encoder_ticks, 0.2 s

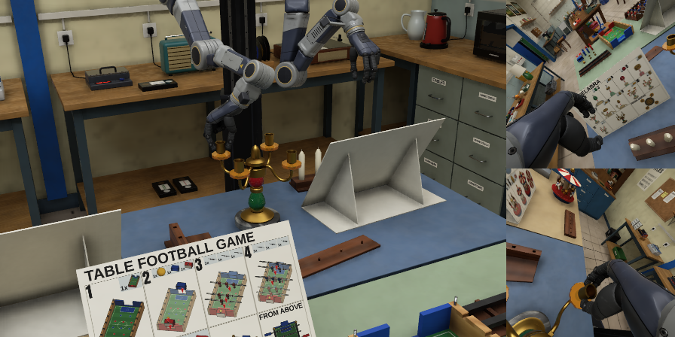R joints -31 56 -1 29 -28 -109 126, 537 -45 236, -2 -1 -100, -13 -99 1, 23, tips 15 27 125, 25 66 126, 6 64 126, -10 43 56, -22 41 51. L joints -10 10 66 135 9 -106 -26, 303 398 367, 0 0 -100, -89 -46 0, 44, tips 15 -17 124, 24 -76 125, 6 -76 125, -10 -40 66, -22 -39 60. Torso joints 836. Base. Camera 2085 65 811, -92 -1 -39, 0 100 -3
1695,2683,2033,2377,1729,810,3476,23,15,27,125,25,66,126,6,64,126,-10,43,56,-22,41,51,1930,2162,2804,3579,2154,846,1757,44,15,-17,124,24,-76,125,6,-76,125,-10,-40,66,-22,-39,60,836,0,0,2048

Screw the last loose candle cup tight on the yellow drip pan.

1705,2583,1973,2555,1711,837,3289,30,15,23,124,25,69,125,6,67,125,-10,42,56,-21,41,52,1930,2161,2805,3580,2155,845,1757,44,16,-17,124,24,-76,125,6,-76,125,-10,-40,66,-21,-39,59,836,0,0,2048
